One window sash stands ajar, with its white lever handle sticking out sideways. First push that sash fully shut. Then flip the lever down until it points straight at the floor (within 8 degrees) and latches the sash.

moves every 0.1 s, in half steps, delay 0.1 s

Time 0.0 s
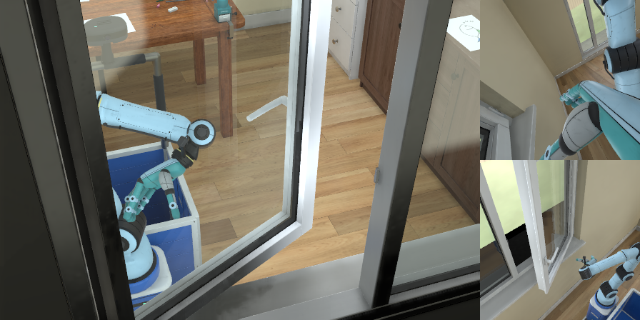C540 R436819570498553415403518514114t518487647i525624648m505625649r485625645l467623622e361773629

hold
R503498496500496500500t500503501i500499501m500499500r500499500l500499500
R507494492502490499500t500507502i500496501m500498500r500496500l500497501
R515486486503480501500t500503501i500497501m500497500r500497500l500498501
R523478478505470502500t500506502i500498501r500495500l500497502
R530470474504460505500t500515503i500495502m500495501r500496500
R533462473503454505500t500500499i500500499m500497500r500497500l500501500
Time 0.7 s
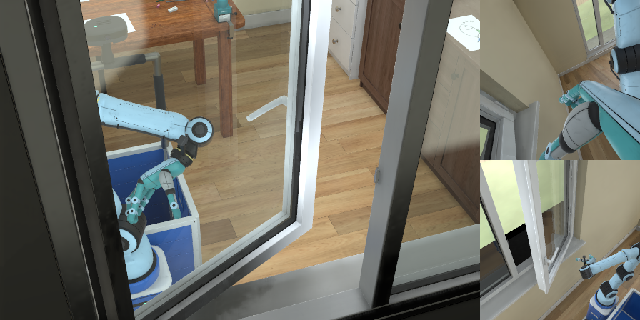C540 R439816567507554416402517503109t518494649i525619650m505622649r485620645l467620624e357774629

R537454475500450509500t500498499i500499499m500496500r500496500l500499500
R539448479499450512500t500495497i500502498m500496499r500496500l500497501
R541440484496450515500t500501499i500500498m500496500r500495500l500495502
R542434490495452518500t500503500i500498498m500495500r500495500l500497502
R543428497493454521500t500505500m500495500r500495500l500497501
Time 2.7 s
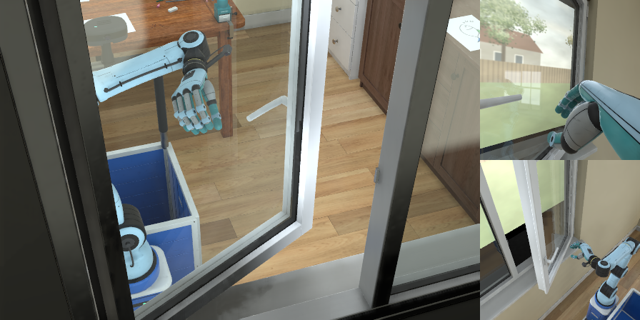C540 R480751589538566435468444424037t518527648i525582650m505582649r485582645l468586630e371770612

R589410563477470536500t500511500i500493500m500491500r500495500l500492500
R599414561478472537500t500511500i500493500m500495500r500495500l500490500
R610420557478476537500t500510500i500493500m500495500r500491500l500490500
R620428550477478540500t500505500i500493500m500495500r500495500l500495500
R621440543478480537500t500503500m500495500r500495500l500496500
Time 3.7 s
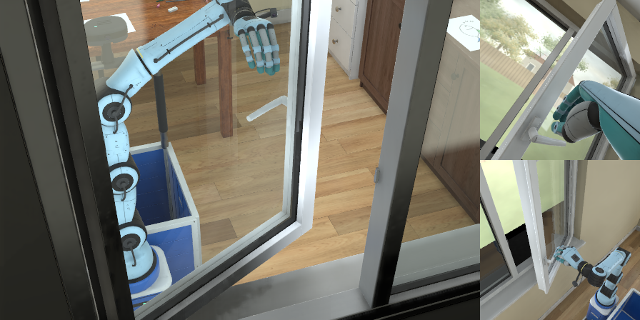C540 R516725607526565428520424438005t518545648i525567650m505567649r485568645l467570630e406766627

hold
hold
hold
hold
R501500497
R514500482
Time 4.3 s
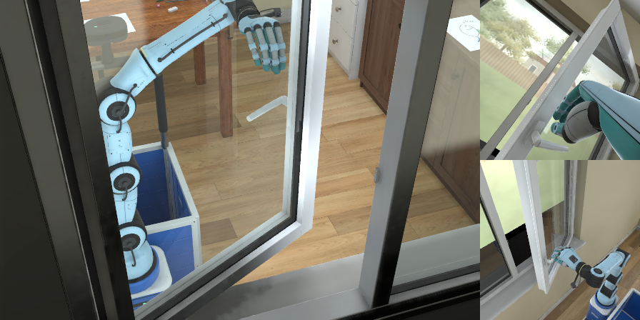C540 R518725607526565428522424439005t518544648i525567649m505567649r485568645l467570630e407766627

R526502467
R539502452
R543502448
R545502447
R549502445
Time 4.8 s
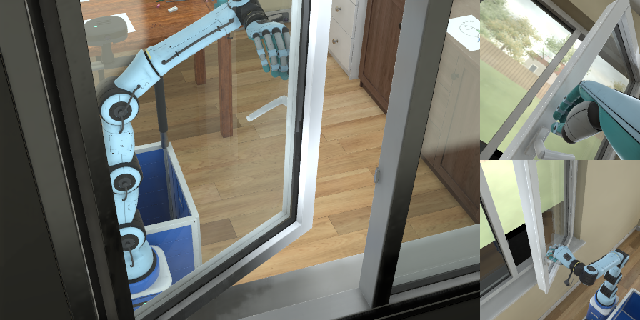C540 R525726599525565428522424439005t518544648i525567649m505567649r485568645l467570630e410766628

R559502433
R569500419
R583504401497502499500i501506503
R587502391i501507503
R583500388i501506502
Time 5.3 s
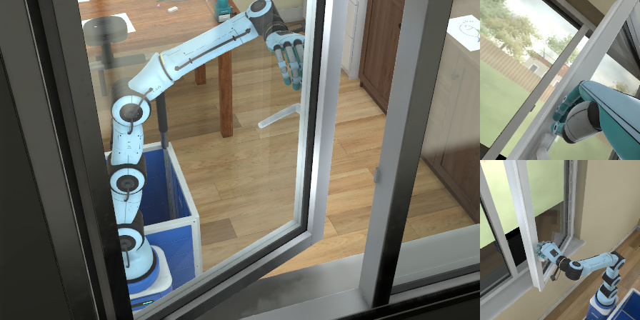C540 R539726583525565428522424439004t518544648i525566649m505567649r485568645l467570630e422768627

R579500383
R575500381499500498500
R572500378
R565498379
R558500382
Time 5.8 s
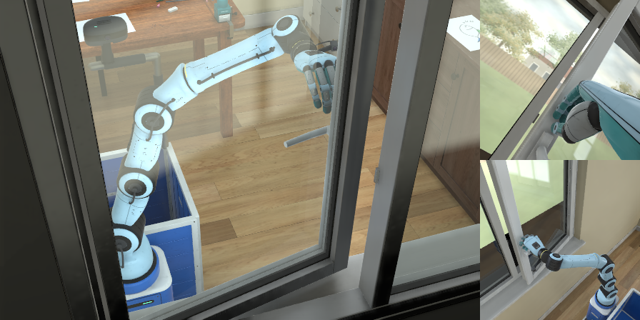C540 R555726559525565428522424438006t518544648i525569650m505567649r485568645l467570630e440773622

R547498397497502499500i500501500
R537498413
R529498432i500498500
R521498447i500498500
R516498459
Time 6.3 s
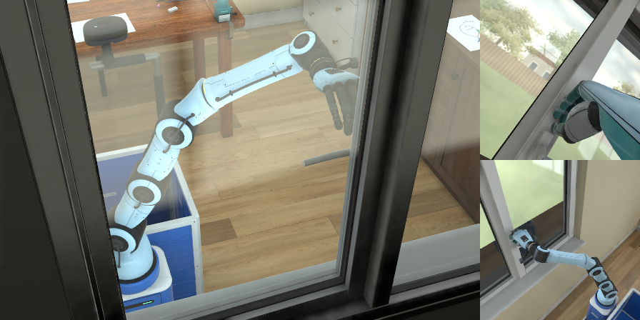C540 R563726542524565428521424439005t518544648i525568650m505567649r485568645l467570630e453779615

R513498463
R510500466
R510500471
R506500479
Rm500505502
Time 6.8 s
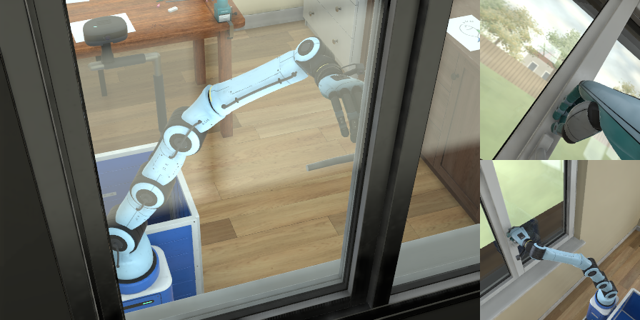C540 R564725536525564427521423439001t518544648i525565649m505560647r485568645l467570630e458781612

Ri500502500m499509503
R504506489m499511504
Ri500504501m499512505
Rm499514506
R500506491500500500500i500505502m499516506
R486506498495500494500m499517507
R467506505486502489500m499518507
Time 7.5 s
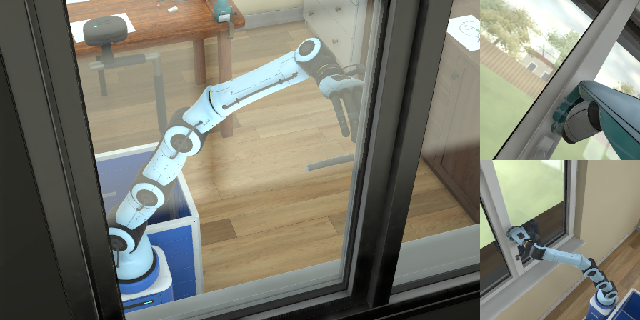C540 R565725536524563426520422440000t518544648i525565648m505560646r485568645l467570630e456780613

R436506505476502483500i500505501m499518506
R414508502469502477500m499515504
R402514495464502473500i500499500
R398522488461502470500i500497500m500499500
R408534481462502472500i500497499m501490497
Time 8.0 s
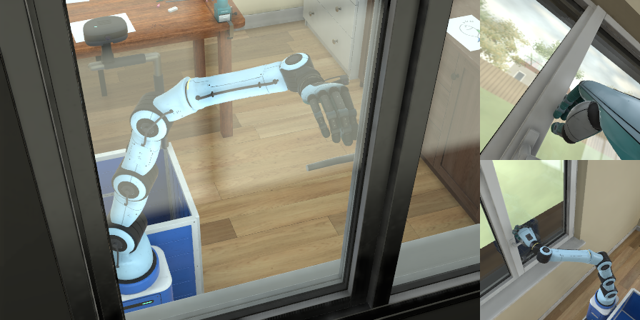C540 R551725535530544415506411456013t518544648i525569650m504580653r485568645l467570630e426769618

R424544477463502474500m501489497
R448554476469502477500m500492498
R469560477474502484500m500496499
R486562480483502488500
R496560482493502490500
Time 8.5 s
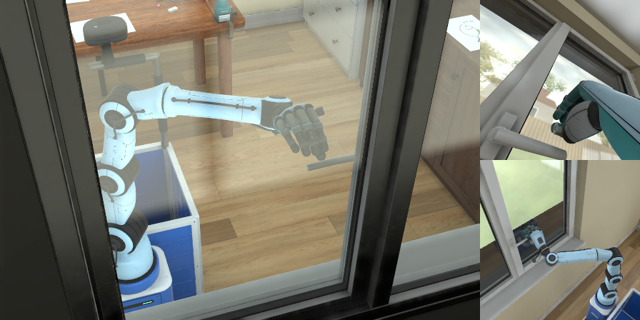C540 R539734530535518408491403477005t518544648i525567649m505567650r485568645l467570630e414768620

R500556487501502484500
R503560487510500475500
R509570487514500464500t495488503i500499500
R514580487516500459500t493482505
R522588485516502456500t491476506
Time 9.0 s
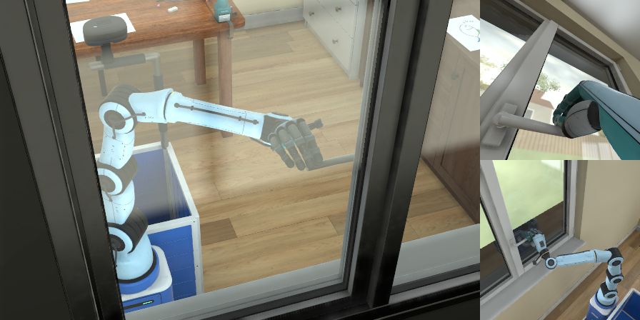C540 R537741530538514409473407474000t523561643i525573651m505567649r485568645l467570630e416768619

R529590486516502454500t491471507
R535590490516502454500t490468507e566508485
R541590493516502454500t490464507
R547586497516504454500t490462507
R554582500516504454500t491459507
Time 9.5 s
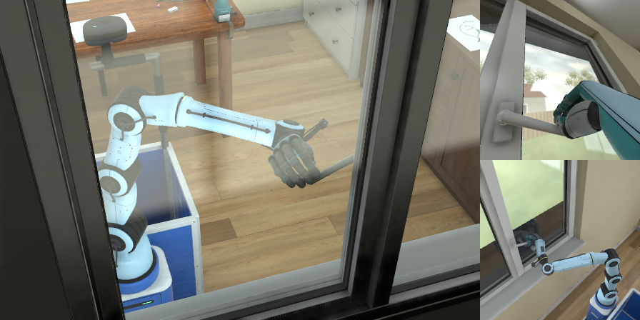C540 R539752531543512410445425464000t519559644i525571650m505567649r485568645l467570630e424769618

R560578504516504454500t492459506
R563574507516502454500t494459506
R570568510516502454500t496459506
R572560511516502454500t498461506
R575554512516502454500t500462506
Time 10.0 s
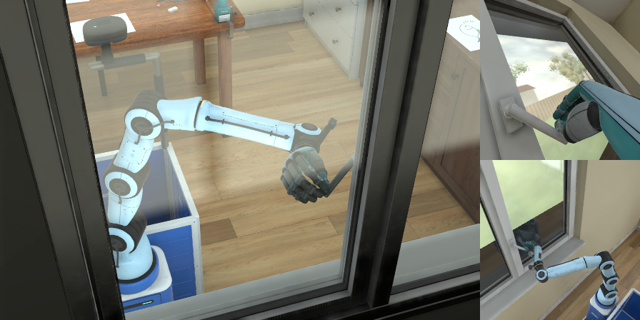C540 R546762533546507411424452457000t513551645i525567649m505567649r485568645l467570630e436772617

R575546512516502454500t503463505
R571538512516502459500t504465505
R564530509512502465500t506465504
R552522506510504475500t507465504
R543518501505504484500t507466504
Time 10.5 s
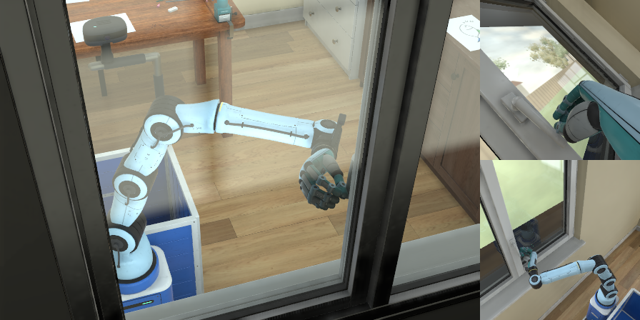C540 R555767536547503412414481453001t514548647i525567649m505567649r485568645l467570630e447776617

Rt508465505
Rt508463505
Rt509462506
Rt510462506
hold
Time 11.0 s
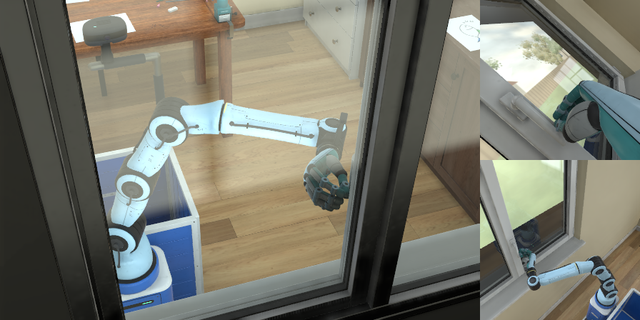C540 R556768537547502412413486453000t516552645i525567649m505567649r485568645l467570630e448777617

Rt511461505
R524506495
R505506488t511461505
R481504485501502502500t511461506
R452502497502500508500t511463505
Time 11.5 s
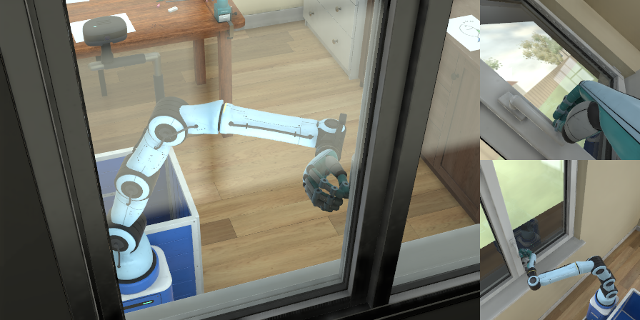C540 R554769536548502412413486452005t520545647i525567649m505567649r485568645l467570630e446776617

R429498519502498517500t509467503i500502500m500502500r500502500l500502500
R420492555501496529500t505472500i500505500m500506500r500506500l500506500
R423490584501494538500t503481498i500509500m500509500r500509500l500508500
R437488602501492542500t494501498i500511500m500511500r500510500l500509500
R446488607501492544500t491514499i500511500m500511500r500511500l500510500
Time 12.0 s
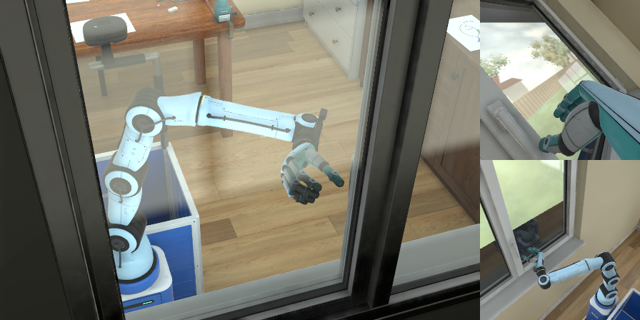C540 R541768547550511414419470449049t528510649i525576649m505576649r485577645l467578630e427770622

R459488603501490542500t490514499i500511500m500511500r500511500l500511500
R469488591500492536500t495505499i500511500m500511500r500511500l500512500
R480492568500494527500t498496500i500511500m500511500r500511500l500512500
R490494547500494518500t499492500i500511500m500511500r500511500l500511500
R495496527t500490500i500511500m500511500r500511500l500511499
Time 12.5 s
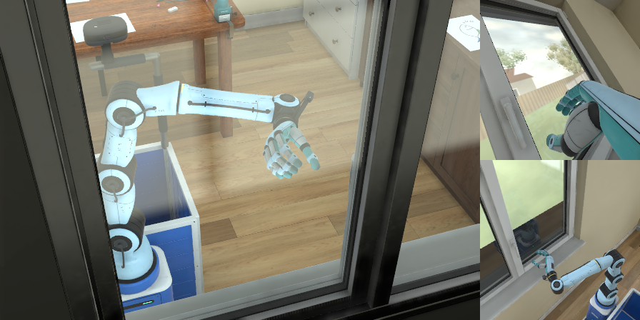C540 R534766563551522417431452446058t518518648i525594649m505594649r485594645l467597630e416768624

Rt500489500i500511500m500511500r500511500l501507500
R500500504501500502500t500489500i500511500m500511500r500511500l500510498
R499500503t500489500i500511500m500511500r500511500l500510497
Rt500489500i500511500m500511500r500510500l500509497
Rt500489500i500510500m500510500r500510500l500509496
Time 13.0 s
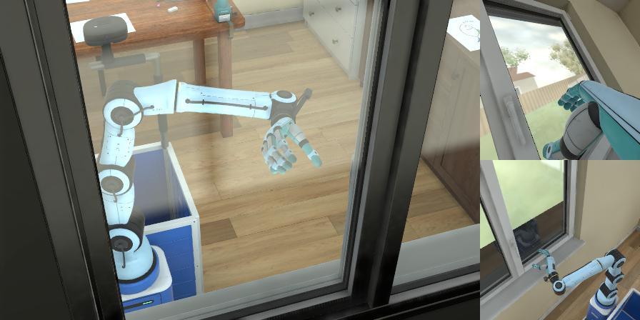C540 R534766565551523417432451445093t518501648i525612649m505612650r485612645l467613627e415768625

Rt500489500i500510500m500510500r500510500l499508496
Rt500490499i500509499m500510500r500509500l499508496
Rr500507500
hold
hold
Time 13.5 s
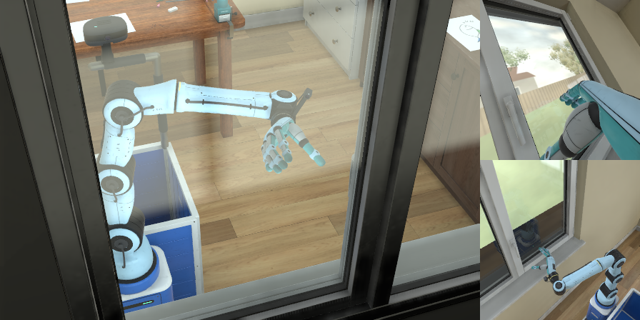C540 R534766565551523417432451445114t518488647i525624648m505625650r485625645l466623622e415768625

hold
hold
hold
hold
hold
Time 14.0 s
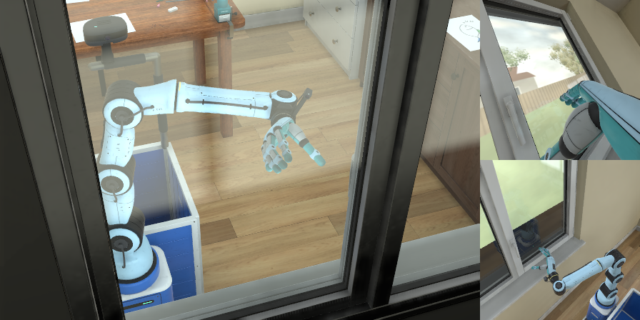C540 R534766565551523417432451445114t518487647i525624648m505625650r485626645l466623622e415768625

hold
hold
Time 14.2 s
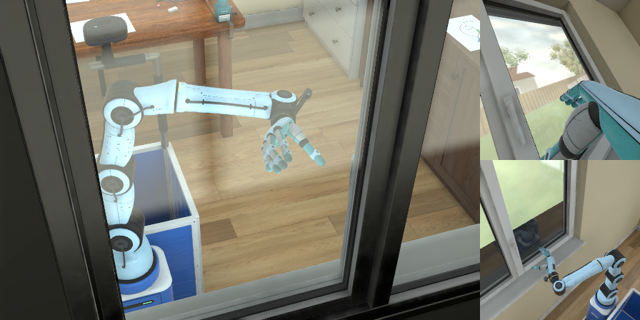C540 R534766565551523417432451445114t518487647i525624648m505625650r485626645l466623622e415768625

hold
hold
hold
hold
hold
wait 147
done
